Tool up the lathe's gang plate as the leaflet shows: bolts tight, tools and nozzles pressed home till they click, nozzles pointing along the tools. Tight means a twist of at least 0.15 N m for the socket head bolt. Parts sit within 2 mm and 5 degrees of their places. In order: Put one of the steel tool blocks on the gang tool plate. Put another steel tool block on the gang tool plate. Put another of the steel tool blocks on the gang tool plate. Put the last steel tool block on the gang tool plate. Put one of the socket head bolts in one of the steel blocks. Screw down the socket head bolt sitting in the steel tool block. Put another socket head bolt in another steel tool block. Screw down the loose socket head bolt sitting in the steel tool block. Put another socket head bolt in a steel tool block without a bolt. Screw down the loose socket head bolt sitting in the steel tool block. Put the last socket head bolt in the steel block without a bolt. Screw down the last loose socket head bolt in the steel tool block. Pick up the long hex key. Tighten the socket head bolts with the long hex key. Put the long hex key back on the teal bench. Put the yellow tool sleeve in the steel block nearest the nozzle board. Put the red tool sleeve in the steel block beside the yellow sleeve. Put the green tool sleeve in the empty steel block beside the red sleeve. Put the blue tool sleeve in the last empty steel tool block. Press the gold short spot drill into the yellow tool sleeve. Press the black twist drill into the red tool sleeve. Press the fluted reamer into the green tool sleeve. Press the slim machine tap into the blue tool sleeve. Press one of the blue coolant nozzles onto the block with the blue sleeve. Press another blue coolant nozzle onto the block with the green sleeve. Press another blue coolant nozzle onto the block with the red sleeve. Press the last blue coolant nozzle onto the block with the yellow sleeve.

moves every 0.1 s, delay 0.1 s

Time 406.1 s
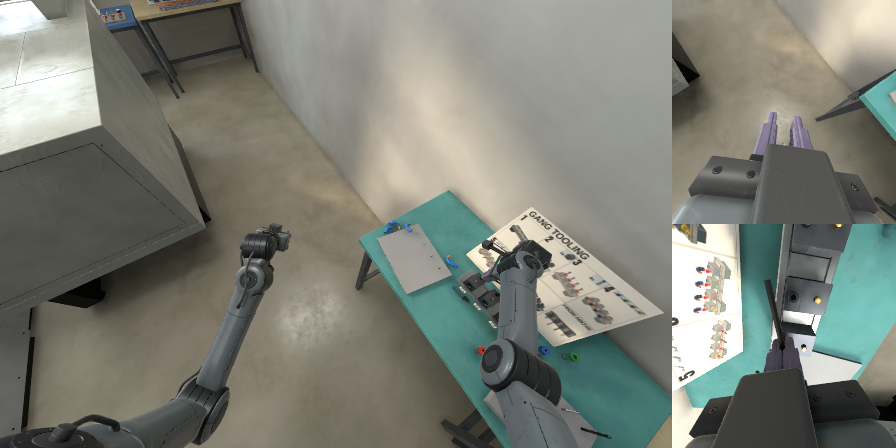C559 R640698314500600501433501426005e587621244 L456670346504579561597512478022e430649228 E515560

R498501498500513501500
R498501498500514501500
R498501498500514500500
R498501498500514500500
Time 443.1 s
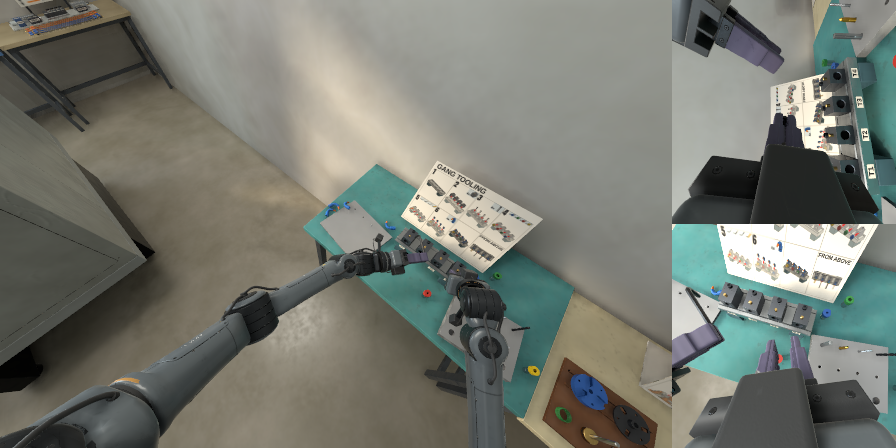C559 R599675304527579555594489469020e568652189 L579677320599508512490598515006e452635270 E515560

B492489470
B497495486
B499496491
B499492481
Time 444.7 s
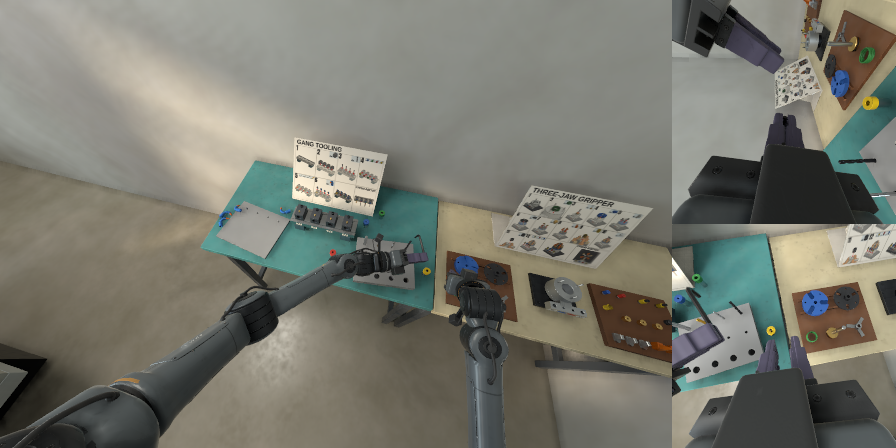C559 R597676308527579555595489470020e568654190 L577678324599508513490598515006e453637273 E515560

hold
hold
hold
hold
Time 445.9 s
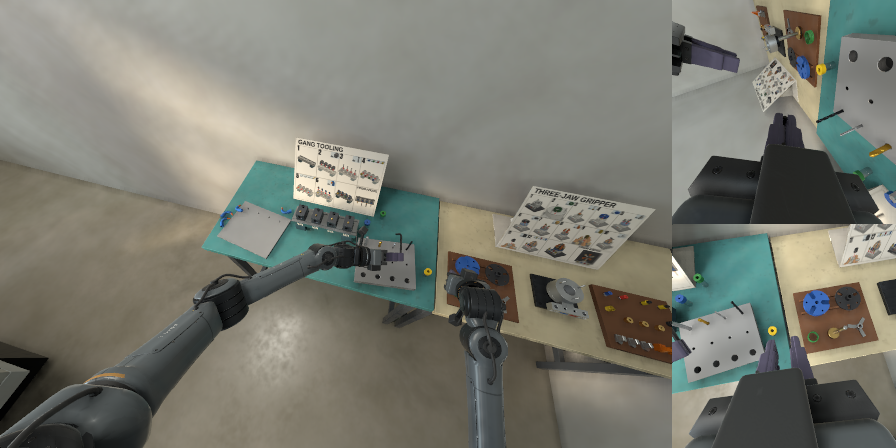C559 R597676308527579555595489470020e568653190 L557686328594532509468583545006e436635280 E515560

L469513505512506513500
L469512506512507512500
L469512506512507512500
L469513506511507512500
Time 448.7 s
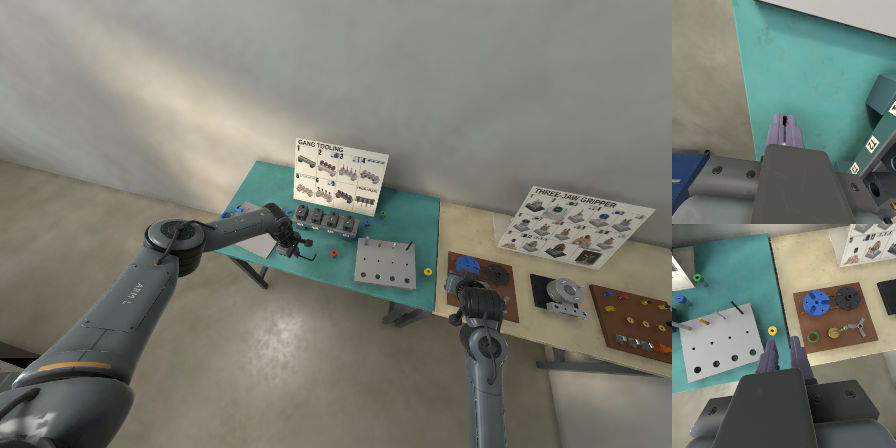C559 R597676308527579555595489470020e569653190 L458724347508600499543497590006e420604301 E515560

L482517503501508506500
L493519501500503503500
L499518500
L501514501
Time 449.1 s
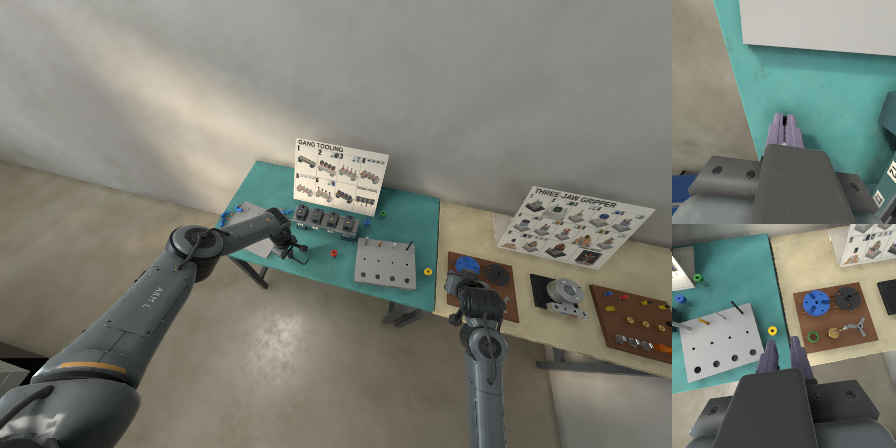C559 R597676308527579555595489470020e569653190 L451731348500600499553501585006e427609300 E515560

L499508500
L500504500
hold
L500502500
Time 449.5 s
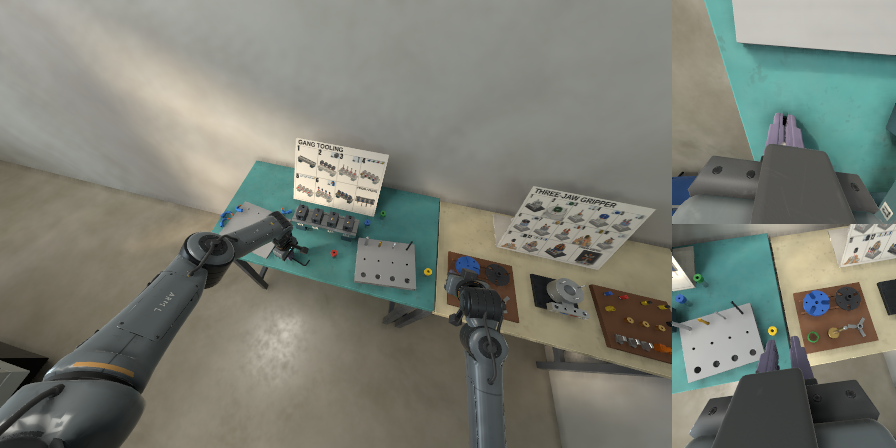C560 R596676306526579556595489471020e569653188 L449734345500600500551500586006e431612294 E515560

hold
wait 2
L501501500500500500515
hold
hold
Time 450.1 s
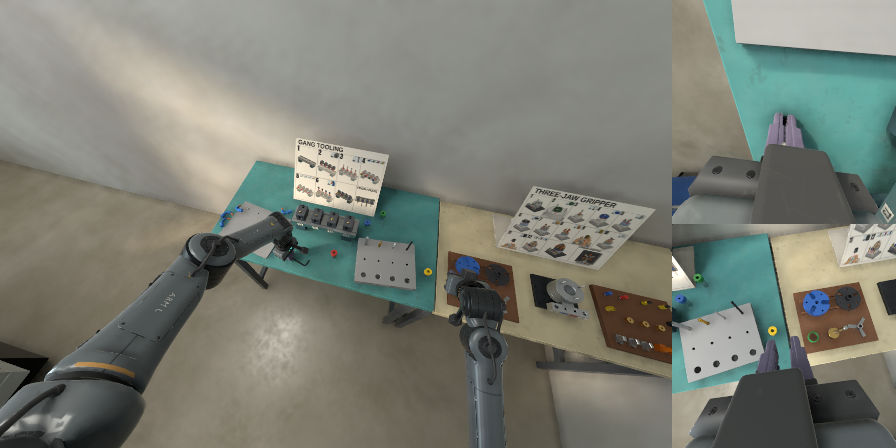C560 R596676306526579556595489471020e569653188 L449735345500600500551500586006e431613294 E515560

hold
L503501504
hold
L499494499
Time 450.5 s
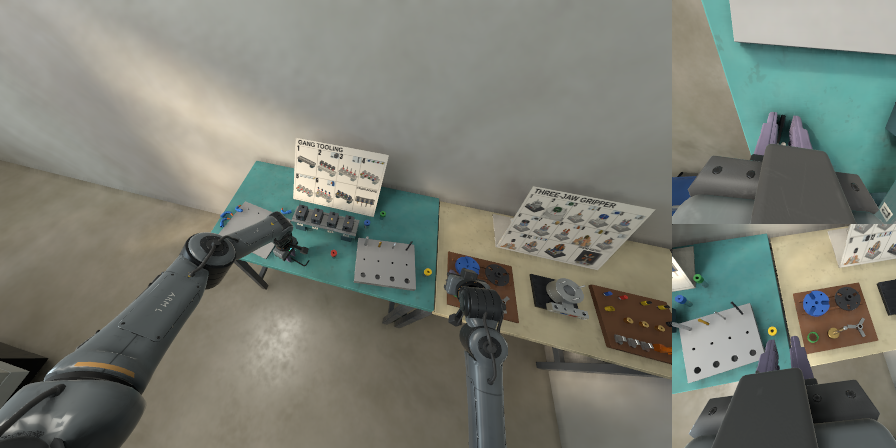C559 R597676308527579555595489470020e568654190 L451735349500600500552500585021e432613298 E515560

L499480499
L499470501501493500500
L500468501503481499500e467474508
L501473499503472498500
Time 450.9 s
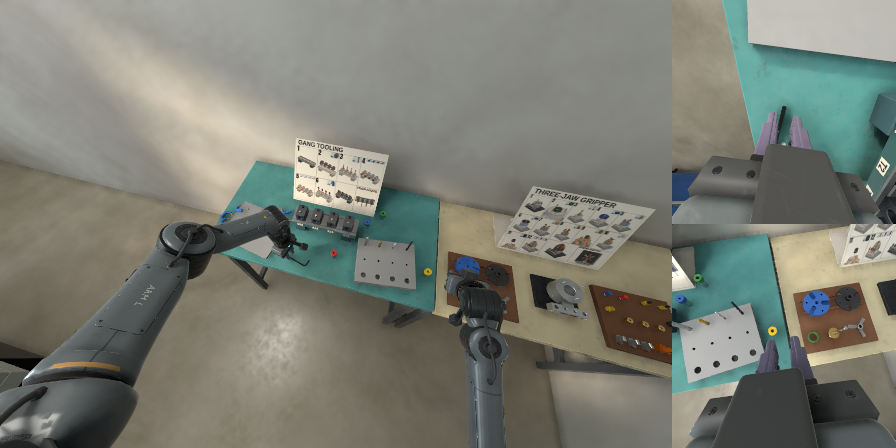C560 R596676306526579556595489471020e568653188 L449725345500600501544499590021e423606297 E515560

L501478499503469498500
L501481500504468498500
L501481500504467497500
L501482500504467496500
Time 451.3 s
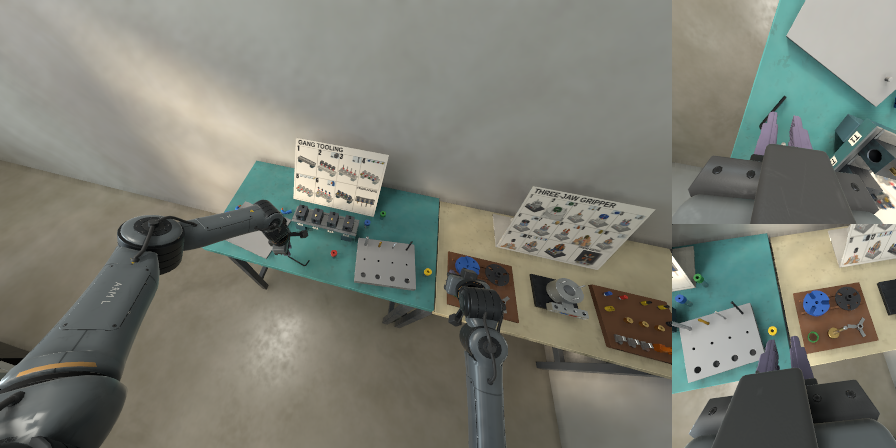C560 R596676306526579556595489471020e568653188 L450715345501600508497492600021e411600297 E515560

L501483500503468496500
L501485500503472497500
L501488500502478497500
L501489500502479496500
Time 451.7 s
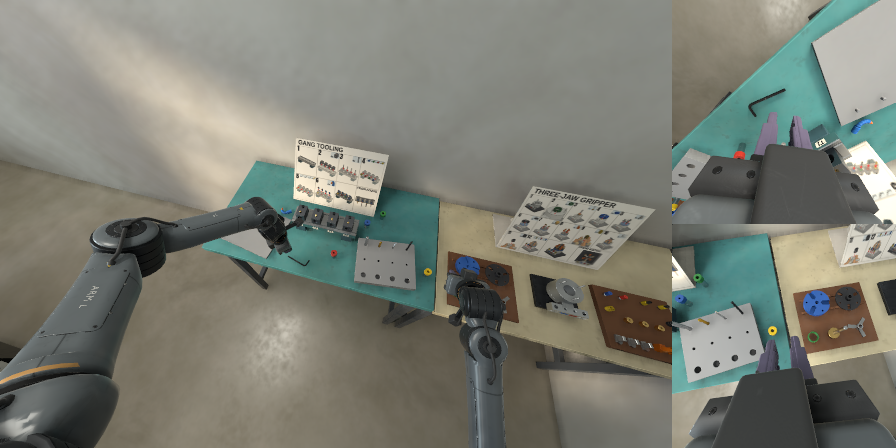C560 R596676306526579556595489471020e568653188 L450708345502599514453489588021e403599294 E515560

L501487500503475496500
L500485500503471495500
L501484500503469494500
L500485499503470494500
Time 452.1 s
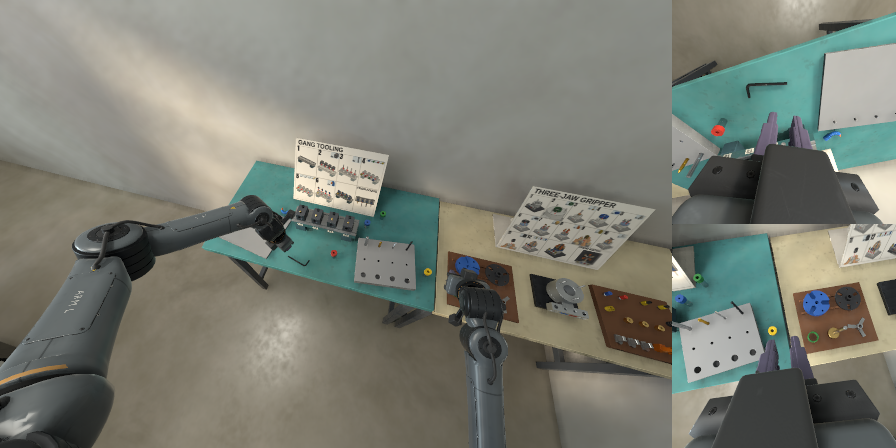C560 R596676306526579556595489471020e569653188 L451702345502598519422490561021e398599292 E515560

L501488500503474494500
L501489500503477494500
L500489500502477494500
L500488500502475493500
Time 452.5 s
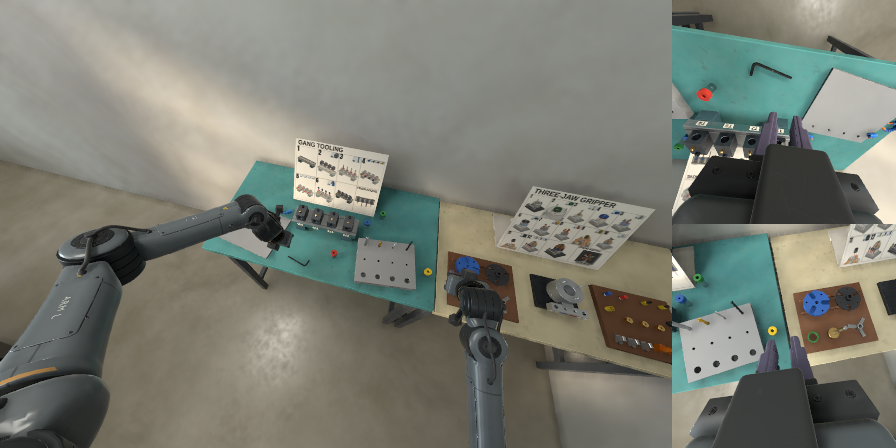C560 R596676306526579556595489471020e569653188 L451696344503597524403497525021e393599289 E515560

L501487500503472492500
L501486500503470492500
L501485500503470491500
L501487500503474491500
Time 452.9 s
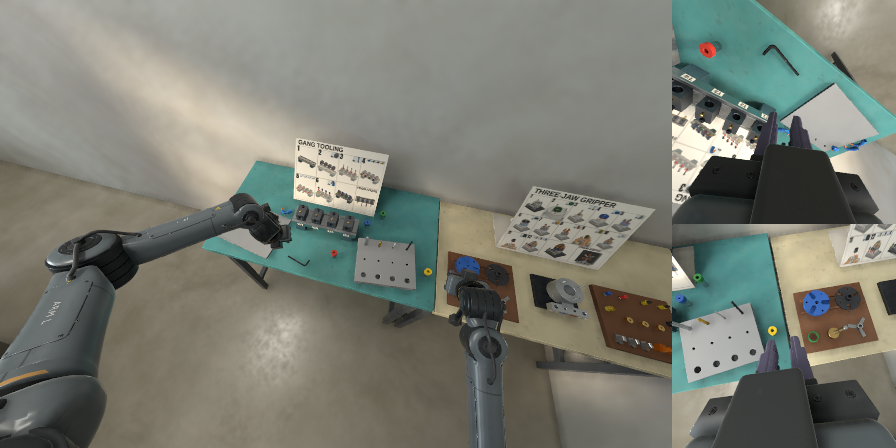C560 R596676306526579556595489471020e569653188 L451690345503595530402509482021e389599287 E515560

L500490500502480493500
L501490500502480493500e495498498
L501488500503474490500e495498497
L501486499503471488500
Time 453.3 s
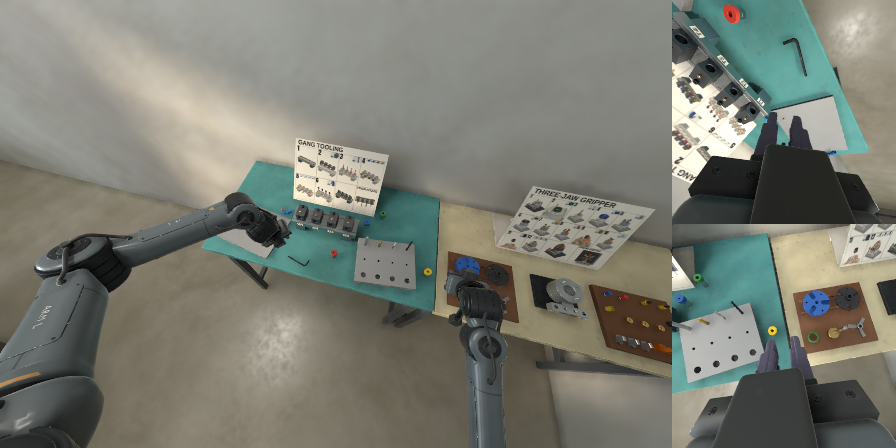C560 R596676306526579556595489471020e569653188 L452685345504594535416522450021e387599285 E515560

L501485499503470488500
L501486500502473489500
L501489501502479490500
L500490501502480491500
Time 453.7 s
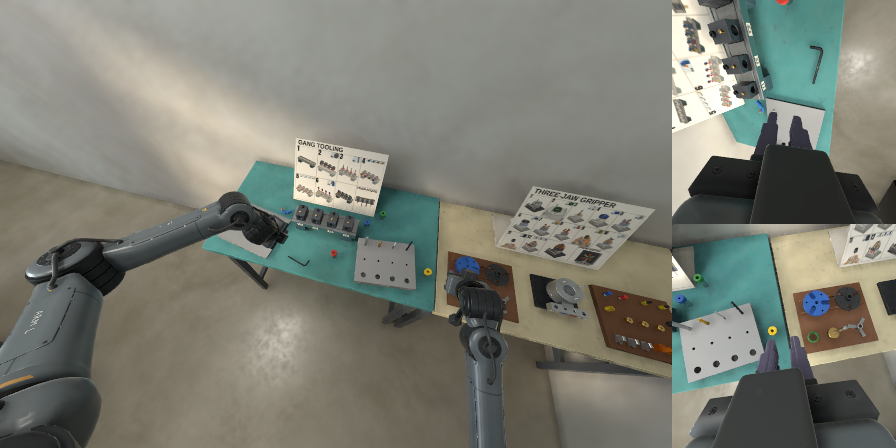C560 R596676306526579556595489471020e569653188 L452679344504591540449537422021e384600283 E515560

L500489500502477490500
L501487500503474487500
L501486499503472485500
L501487499502473486500
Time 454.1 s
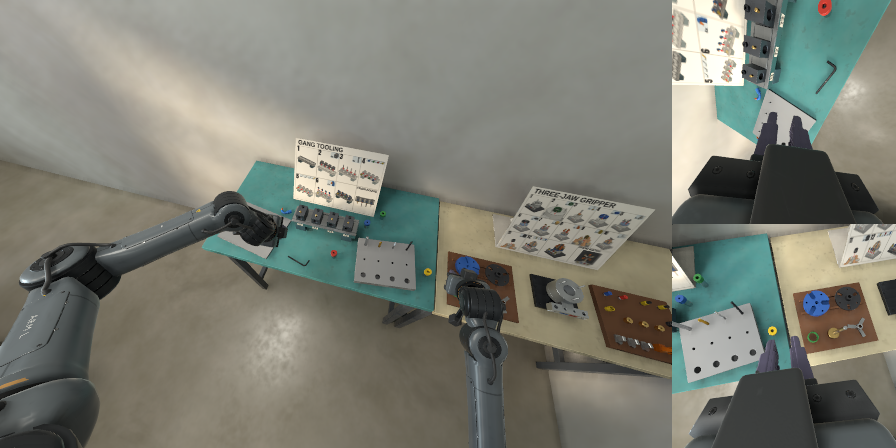C560 R596676306526579556595489471020e569653188 L452673344504589546488546412021e382600281 E515560

L501489500502476487500
L501490501502478487500
L500491500502480488500
L500490500502479488500e497499499
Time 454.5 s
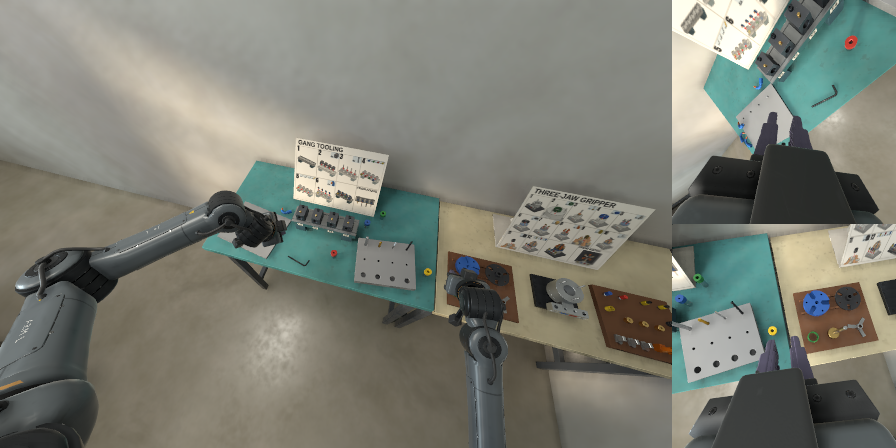C560 R596676306526579556595489471020e569653188 L452668344505586550530546417021e381601280 E515560

L501488500503476485500e498499498
L501488500503473483500e497501497
L501488499502472482500
L501488500502473481500
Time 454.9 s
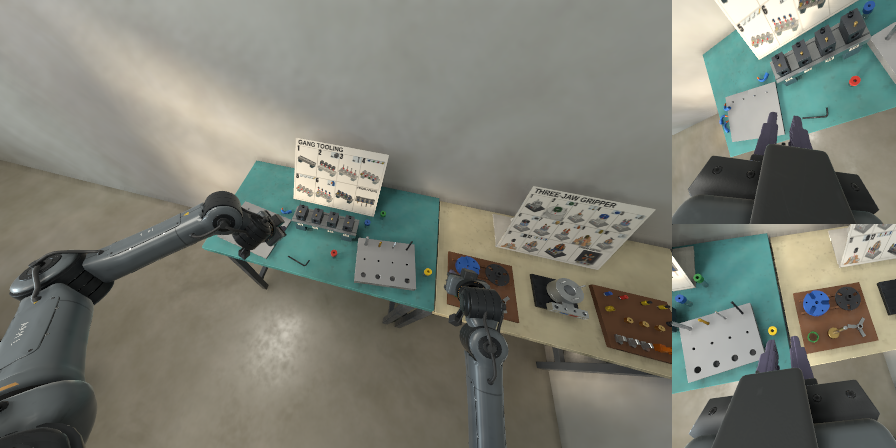C560 R596676306526579556595489471020e569653188 L453663344505583555569538438021e379601279 E515560

L501488500503473481500
L501489500503476483500
L501491500502481486500
L500494500501488491500
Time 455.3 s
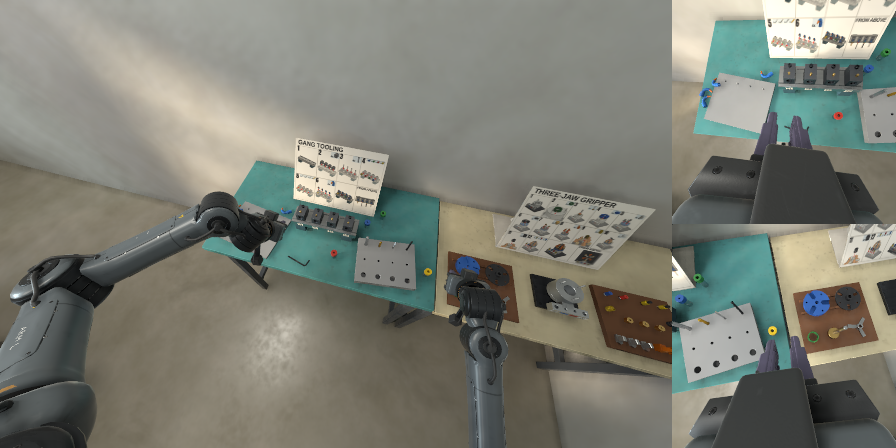C560 R596676306526579556595489471020e569653188 L453658344505580560594517470021e379603277 E515560

L500498500501495496500
hold
hold
hold
B500499497
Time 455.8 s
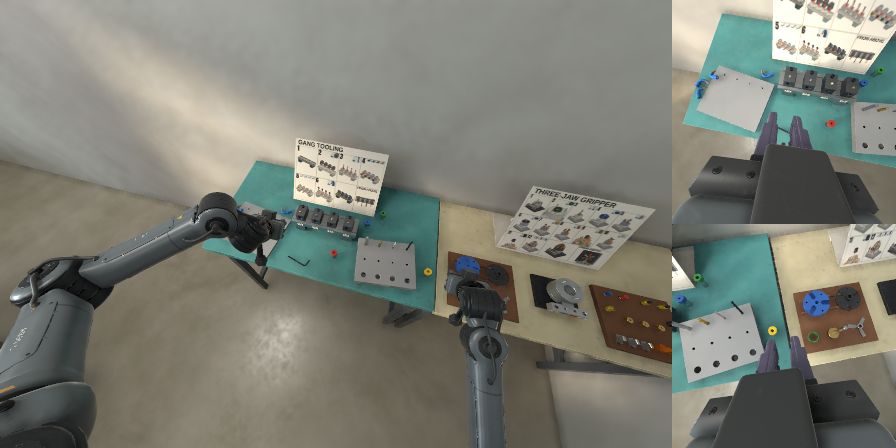C560 R596676306526579556595489471020e569653188 L453657344505579562597511478021e378603277 E515560

B501496487
B502491473
B503486459
B503482447
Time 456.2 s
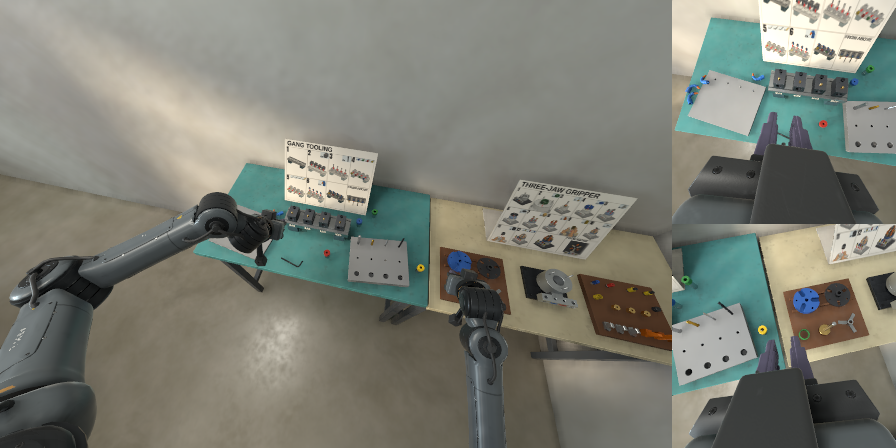C560 R598674304527579555595489469020e569651188 L456655344506579562597511477021e379602276 E515560

B503479438
B503478432
B503477429
B504476430
